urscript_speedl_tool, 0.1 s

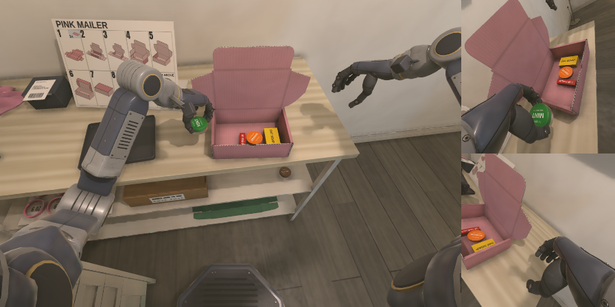R 336 415 492, -21 98 -1, -45 -9 89, 51, tips 15 14 124, 21 80 125, 4 80 125, -13 81 122, -28 83 109. L -95 470 434, 0 100 0, -65 0 -76, 48, tips 16 -15 125, 24 -77 125, 7 -79 126, -10 -42 56, -22 -41 51. Base. Head 0 55. Camera 594, 0 82 57, 100 0 0

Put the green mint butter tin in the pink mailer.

speedl(in_tool([0.000, 0.000, 0.000, 0.00, 0.00, 0.00]), a=5) # right
rq_move(118) # right
set_thumb([0.000, 0.000, 0.000]) # right
set_index([0.000, 0.000, 0.000]) # right
set_middle([0.000, 0.000, 0.000]) # right
set_ring([0.000, 0.000, 0.000]) # right
set_little([0.000, 0.000, 0.000]) # right
speedl(in_tool([0.143, -0.190, 0.020, -0.03, -0.02, -0.12]), a=5) # left
rq_move(168) # left
set_thumb([-0.011, -0.009, -0.008]) # left
set_index([0.000, 0.000, 0.000]) # left
set_middle([0.000, 0.000, 0.000]) # left
set_ring([0.005, -0.015, -0.006]) # left
set_little([-0.007, -0.018, -0.006]) # left
set_base([0.000, 0.000, 0.00])
set_head([0.00, 0.00])
